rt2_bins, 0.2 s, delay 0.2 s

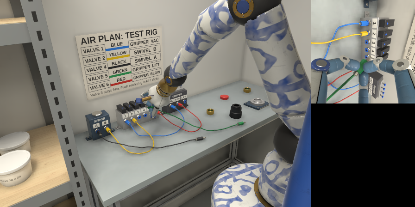R 563 193 138, 69 13 -71, 70 -37 61, 10, tips 0 -15 132, 8 4 130, -12 8 133. Base. Camera -224 462 532, 85 -32 -41, -37 -93 -5

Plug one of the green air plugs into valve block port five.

0 141 108 107 118 121 95 255 128 128 128 128 128 128 128 128 128 128 128 128
